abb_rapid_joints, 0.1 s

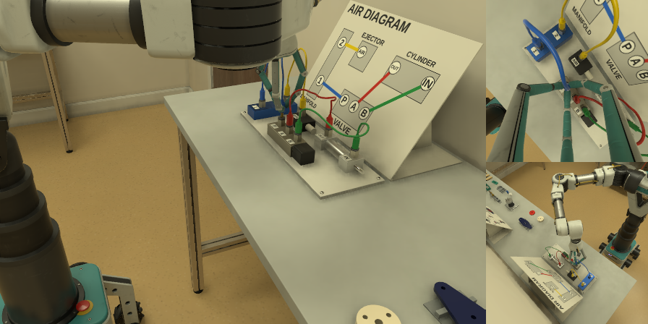R joints 99 44 -94 94 -91 73 -61, 612 -103 87, 21 17 -96, 39 -92 -8, 7, tips 0 -10 197, 9 5 198, -8 5 197. Torso joints 281. Base. Camera 162 -897 494, 35 78 -52, 91 -41 0
MoveAbsJ [98.8,43.7,-93.9,94.3,-91.1,72.9,-61.2], vmax, fine, tool0;
g_MoveTo 7.2;
Set_thumb [0.0,-10.2,197.4];
Set_index [9.4,4.7,198.3];
Set_middle [-7.8,5.2,197.4];
Set_torso [280.7];
Set_base [0.0,0.0,0.0];

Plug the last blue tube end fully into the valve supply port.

MoveAbsJ [98.0,43.5,-94.2,94.1,-91.7,72.2,-61.1], vmax, fine, tool0;
g_MoveTo 21.5;
Set_thumb [0.0,10.6,188.6];
Set_index [-17.1,-15.6,183.3];
Set_middle [16.4,-8.9,185.5];
Set_base [-0.1,-0.1,0.0];
